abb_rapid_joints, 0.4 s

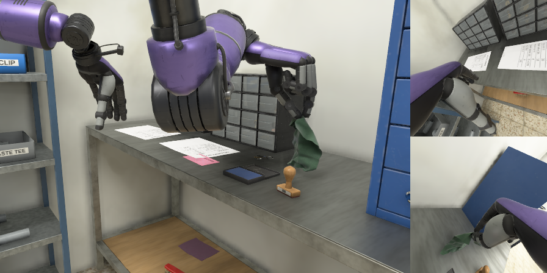R joints 14 7 4 102 -53 -110 73, 605 -682 1080, -5 -31 -95, -17 -93 31, 0, tips 26 70 216, 29 95 218, 12 79 110, -18 75 98, -39 74 89. L joints 62 14 -91 88 25 -75 84, 764 -23 1010, 0 0 -100, -100 0 0, 168, tips 26 19 216, 37 -182 218, 7 -183 219, -22 -184 213, -49 -181 180. Torso joints 792. Camera -349 -502 1207, 97 11 -22, 11 -99 1
T_ROB_R: MoveAbsJ [13.5,7.2,4.1,101.9,-53.3,-109.7,72.7], vmax, fine, tool0;
T_ROB_R: g_MoveTo 0.0;
T_ROB_R: Set_thumb [26.2,70.1,216.0];
T_ROB_R: Set_index [28.7,94.7,218.2];
T_ROB_R: Set_middle [11.8,78.8,110.2];
T_ROB_R: Set_ring [-17.6,75.1,97.9];
T_ROB_R: Set_little [-38.6,73.6,88.8];
T_ROB_L: MoveAbsJ [62.4,13.6,-91.2,87.8,25.2,-75.1,84.5], vmax, fine, tool0;
T_ROB_L: g_MoveTo 168.0;
T_ROB_L: Set_thumb [26.4,18.6,216.2];
T_ROB_L: Set_index [36.8,-182.5,218.3];
T_ROB_L: Set_middle [7.0,-183.1,219.2];
T_ROB_L: Set_ring [-21.9,-183.9,212.8];
T_ROB_L: Set_little [-49.0,-180.8,180.0];
Set_torso [792.3];

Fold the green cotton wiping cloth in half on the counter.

T_ROB_R: MoveAbsJ [13.3,6.4,3.8,102.6,-53.5,-110.1,72.5], vmax, fine, tool0;
T_ROB_R: Set_thumb [28.3,86.8,209.9];
T_ROB_R: Set_index [32.1,76.9,211.1];
T_ROB_R: Set_middle [11.7,78.8,110.1];
T_ROB_R: Set_ring [-17.8,75.3,98.1];
T_ROB_R: Set_little [-37.7,73.7,89.0];
